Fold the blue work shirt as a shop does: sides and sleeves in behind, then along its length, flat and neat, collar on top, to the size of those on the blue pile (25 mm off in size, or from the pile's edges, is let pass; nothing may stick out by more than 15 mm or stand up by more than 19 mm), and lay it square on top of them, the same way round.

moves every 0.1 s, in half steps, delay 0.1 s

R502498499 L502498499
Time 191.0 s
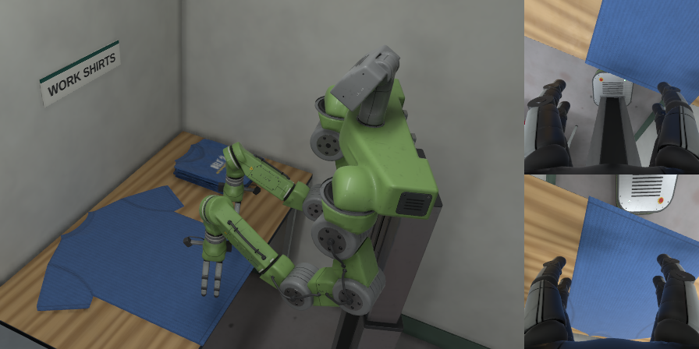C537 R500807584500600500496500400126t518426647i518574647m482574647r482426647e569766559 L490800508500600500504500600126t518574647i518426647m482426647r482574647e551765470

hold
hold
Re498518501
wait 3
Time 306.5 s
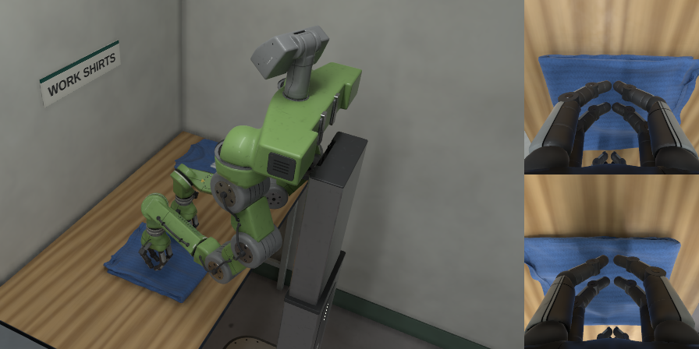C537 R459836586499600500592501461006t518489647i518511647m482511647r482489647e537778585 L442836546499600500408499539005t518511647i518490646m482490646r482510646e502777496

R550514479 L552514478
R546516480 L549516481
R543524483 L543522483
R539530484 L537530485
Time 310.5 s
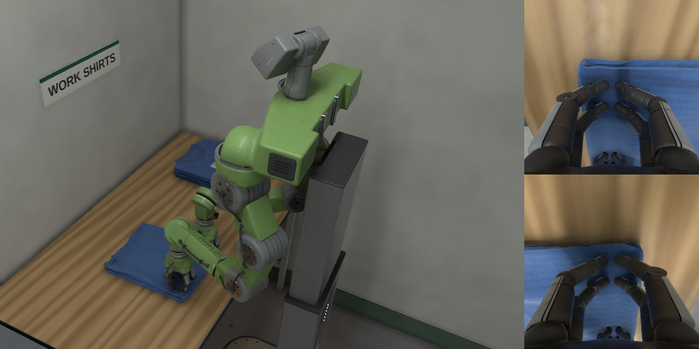C537 R477850579500600500592500460007t518489647i518511647m482511646r482489646e553780586 L460850539500600500408500539006t518511647i518489647m482489647r482511647e514779485

R504502499 L504502499
R506502498 L506502498
R508502498r500498500 L506502498
R507502496 L507500496r500499500
R509502495 L509500495
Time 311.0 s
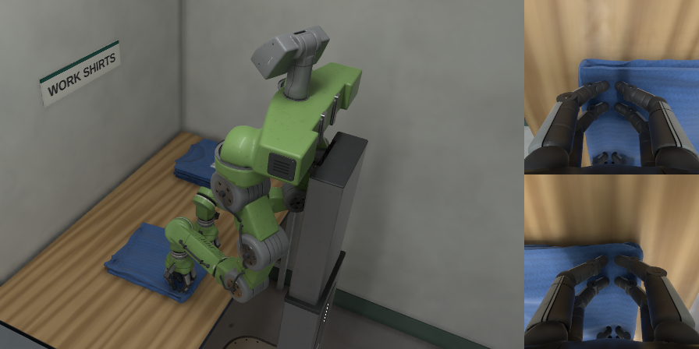C537 R477850578500600500592500460007t518489647i518511647m482511646r482488646e554780586 L461850538500600500408500539006t518511647i518489646m482489647r482512647e515779484

R510502497 L510502497
R510502497 L510502497
R510502497 L507500496
R508502498r500500501 L507502496m500498500
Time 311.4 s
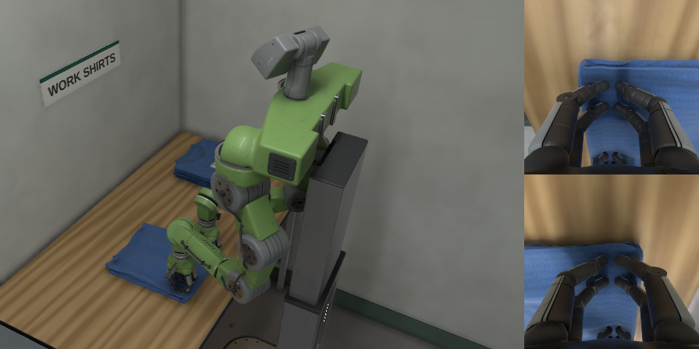C537 R479850578500600500592500461007t518489647i518511647m482511646r482488646e555780586 L462850538500600500408500539006t518511647i518489646m482489647r482511647e515779483

R506502498m500501501 Li500499501
R506502498 L504500499
L504500499i500498501
hold
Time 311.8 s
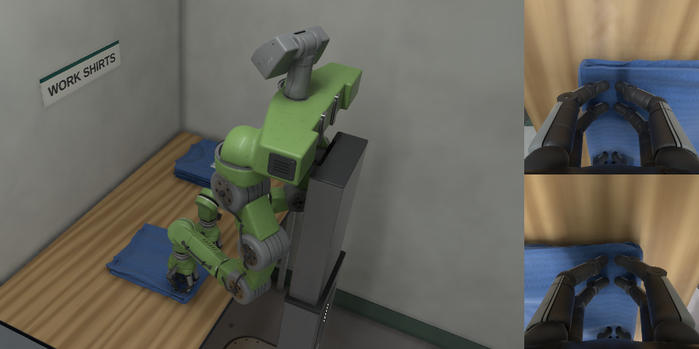C537 R479850577500600500592500461007t518489647i518511647m482511647r482488647e555780586 L463850538500600500408500539006t518511647i518489647m482489646r482511647e516779483

hold
R502500499 Lm500498501
R502498499 L502498499r500501500
R506500498 L504498499i500498500
R508500498 L505500496
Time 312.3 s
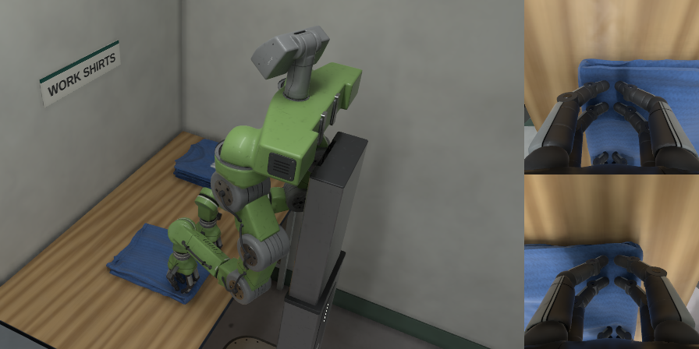C537 R480850577500600500592500461007t518489647i518511647m482511647r482488647e556780586 L463850538500600500408500539006t518511647i518489647m482488647r482511647e516779483

R508500498 L507500496
R509500495 L510500497
R509502495 L510500497
R508502498 L507500496
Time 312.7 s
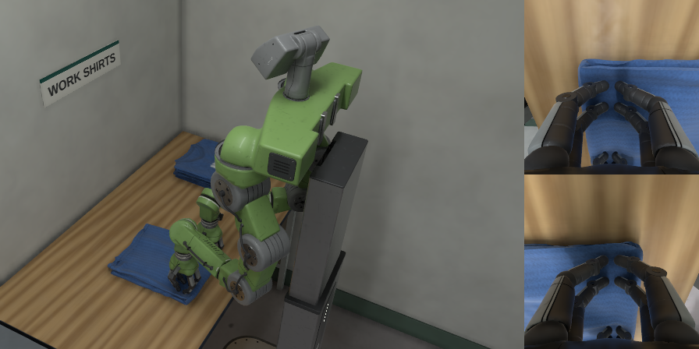C537 R481850577500600500592500460007t518489647i518511647m482511647r482488647e557780587 L465850537500600500408500539007t518511647i518488646m482488647r482511647e517778481

Rm500502500
Rr500500499
hold
Rm500501500 Lm500499501
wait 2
R502500499
hold
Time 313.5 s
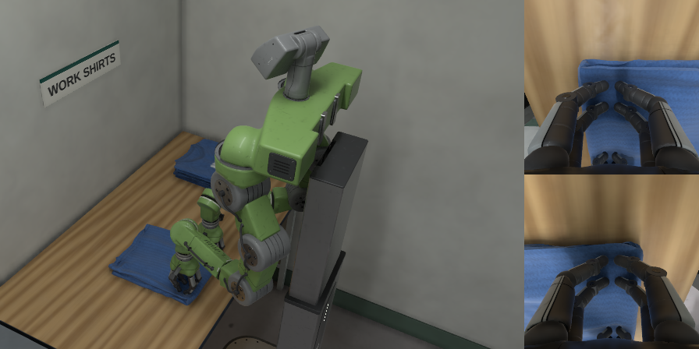C537 R482850577500600500592500460007t518489647i518511647m482512646r482489646e557779587 L465850537500600500408500539007t518511647i518488646m482489647r482511646e517778481

R504500499 L504500499i500500501m500499500
R505500496t500500499 L506500498
R507500496 L508500498
R508500498 L508500498
R508500498m500500501 L507500496
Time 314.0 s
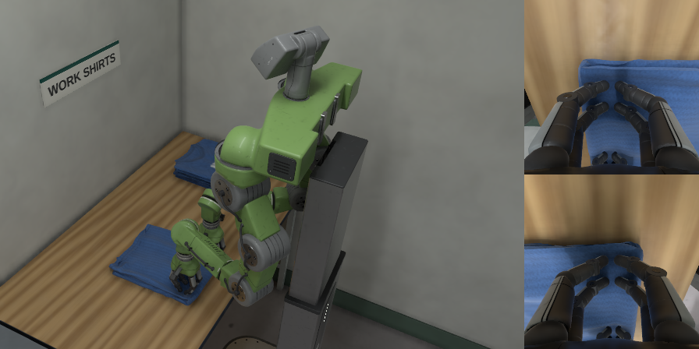C537 R483850576500600500592500461007t518489646i518511647m482512646r482489646e558779587 L466850536500600500408500539006t518511647i518489647m482489647r482512647e518778480

R508500498t500501500i500496499m500496499r500503499 L507500496i500499500
Rt500505498i500491496m500491496r500508497 L506500498
Rt500508497i500486494m500487494r500513495
Ri500490496m500491496r500509497
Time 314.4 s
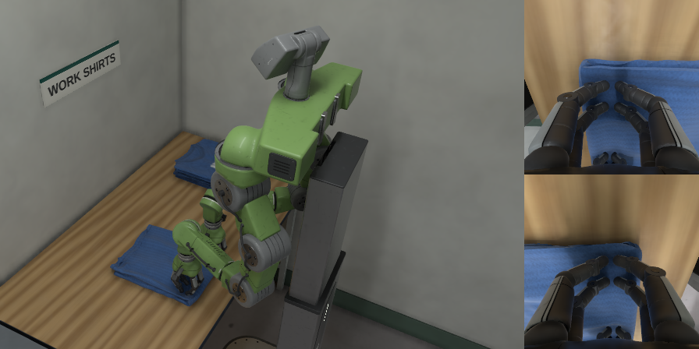C537 R484850576500600500592500460000t518491645i518506645m482507645r482493645e559779587 L467850536500600500408500539006t518511647i518489647m482489647r482512647e518778479

Rt500503499i500496498m500495498r500505498
Rt500501500i500499500m500497499r500502499
Rt500500501i500500501m500499500r500501500
Rt500500501i500501501m500500501r500500501
Rt500500501i500501501m500501501r500499501
R502498499 Li500498500
R502488499 L500490500
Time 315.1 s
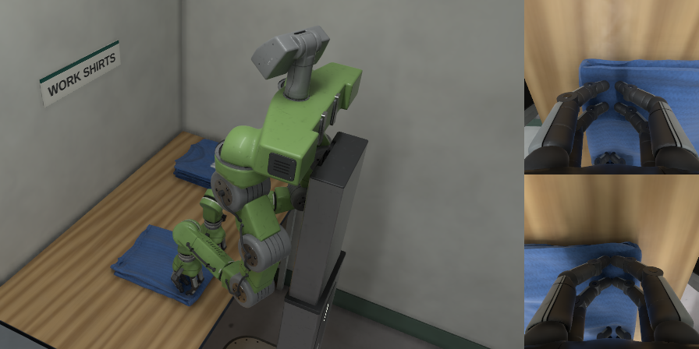C537 R484850576500600500592500460000t518492646i518506645m482507646r482492646e559779587 L467850536500600500408500539006t518511647i518489647m482489647r482512647e518778479

R500478500 L498478499
R499474498500498500500 L498472499i500499500
R499474498 L498474501501500502500i500501500m500501500
R500484500i500501501 L498484501m500501500
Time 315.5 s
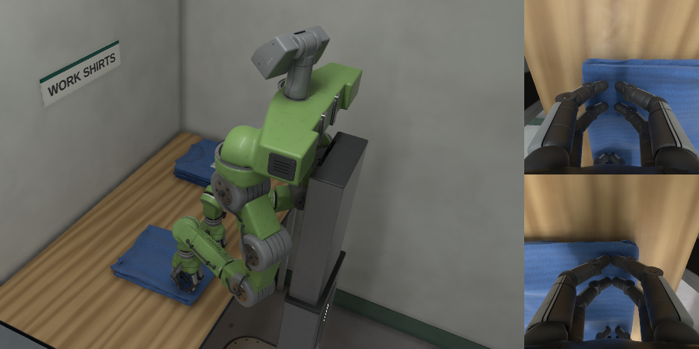C537 R484845576500600500592500461000t518491646i518506646m482507646r482492646e560778588 L466845536500600500408500539008t518511647i518487647m482488647r482512647e519777479

Rt500497500i500505501m500504501r500497501
hold
Rr500497501
hold
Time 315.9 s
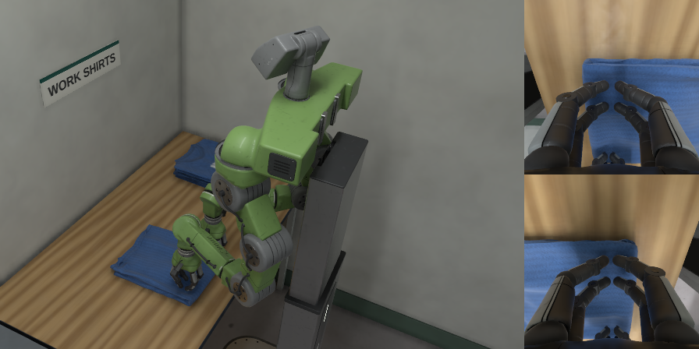C537 R484844576500600500592500461007t518488646i518511647m482511646r482490647e559778587 L466844536500600500408500539007t518511647i518488647m482489647r482512647e519777479

hold
R499498498500508500500t500495500i500506500m500506500r500494500 L492496502502506499500t500506500i500495500m500494500r500505500
R499496496500516500500t500489500i500511500m500512500r500488500 L483492505502514499500t500511500i500489500m500489500r500511500
R496494495500518500500t500484500i500516500m500516500r500483500 L477490507502518499500t500516500i500484500m500484500r500516500
R496492495500520500500t500482500i500519500m500518500r500481500 L475488507502522499500t500517500i500482500m500482500r500518500
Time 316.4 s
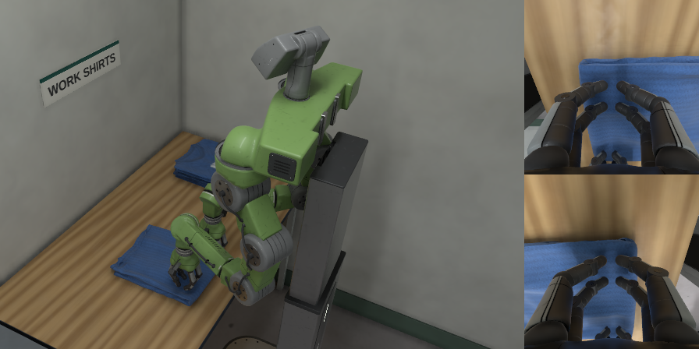C537 R483844575500600500589500454020t518481646i518517647m482518646r482483647e559778588 L464843537500600501411500545020t518519647i518482647m482482647r482518647e517777482

R496492495500522500500t500482500i500519500m500519500r500481500 L475488507502522501500t500518500i500481500m500481500r500519500
R496494495501522502500t500482500i500520500m500519500r500481500 L473490508502522501500t500518500i500481500m500480500r500519500
R496494493500524500500t500482500i500519500m500520500r500481500 L471490509504524499500t500518500i500481500m500480500r500519500
R496492493500526500500t500482500i500519500m500520500r500481500 L471490509504526499500t500518500i500480500m500480500r500519500
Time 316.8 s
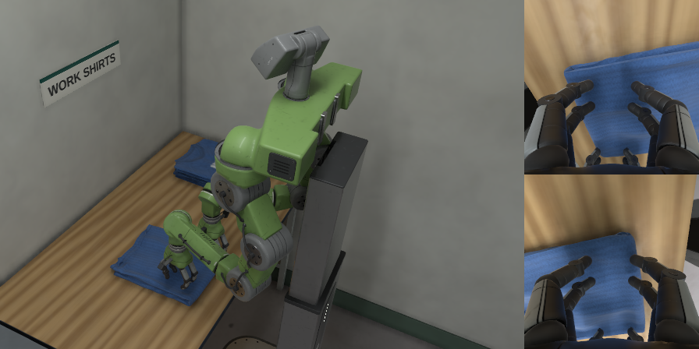C537 R482842574500600500580500440065t518459647i518540647m482539647r482460647e558779588 L458841538501600503420499560064t518541647i518461647m482460647r482539647e514777486

R495494491500528500500t500482500i500519500m500519500r500481500 L470488511504528501500t500518500i500481500m500481500r500519500
R495496491500528500500t500483500i500519500m500519500r500481500 L472490511502528501500t500515500i500481500m500481500r500519500
R495496491500528500500t500485500i500519499m500519499r500481499 L470492511502528501500t500519499i500481499m500482499r500519499
R495496491500530500500t500488500i500514499r500486499 L470492511504530501500t500513500i500486499m500486499r500514499
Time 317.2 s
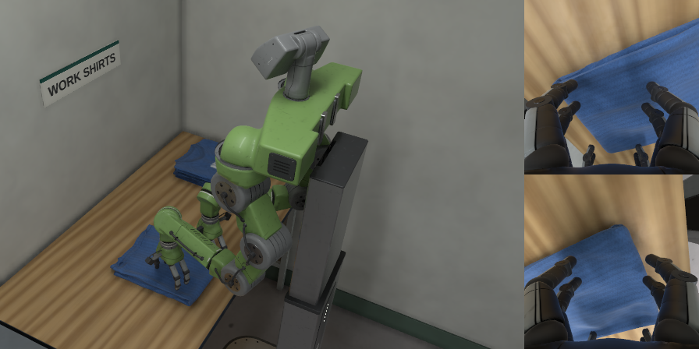C537 R481841572500600500565500424111t518437647i518563647m482563647r482437647e556779588 L451839541502600506434497575109t518562647i518437647m482437648r482563647e510777490

R495496489500530500500 L470494511504532501500
R494498487500530500500t500496500m500503500 L470496511504532501500t500503500
R493500485500532500500 L471496513504532501500
R491500484500532500500 L471498513505530503500
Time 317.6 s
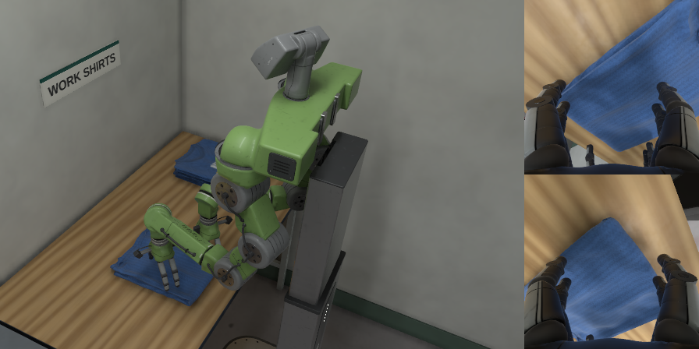C537 R479840570500600500546500411126t518427647i518574646m482574646r482426646e554780588 L444838544504600508455494589126t518574647i518426646m482426646r482574646e504777495

R493500483500532500500 L469500516506530505500
R492500481498532501500 L469500516507532504500
R492500480498530501500 L470500517507532502500
R492498480500530500500 L470500517505530503500
